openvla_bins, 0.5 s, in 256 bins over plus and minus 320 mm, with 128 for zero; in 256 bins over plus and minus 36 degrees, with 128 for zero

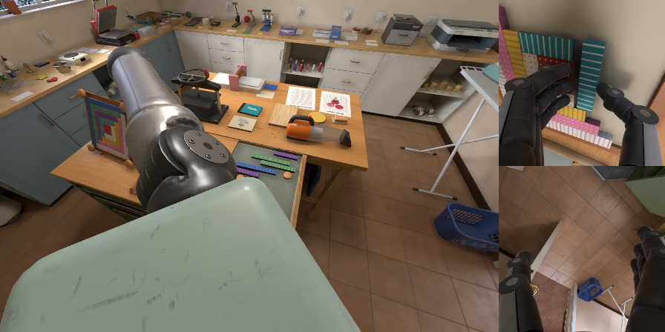R 462 370 72, 0 62 79, -44 -71 55, 126, tips 0 -75 145, 23 74 147, 0 74 147, -23 74 147. L -360 -14 886, -7 82 56, 23 -54 81, 32, tips 0 28 145, 23 -22 147, 0 -22 147, -23 -22 146. Base. Head 64 52. Camera 728, 0 -62 -79

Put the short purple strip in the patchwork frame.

128 128 128 128 128 128 255 128 128 128 128 128 128 128 128 128 128 128 128 128 131 125 128 128 128 69 128 127 128 128 128 128 128 128 128 128 128 128 128 128 128 128 128
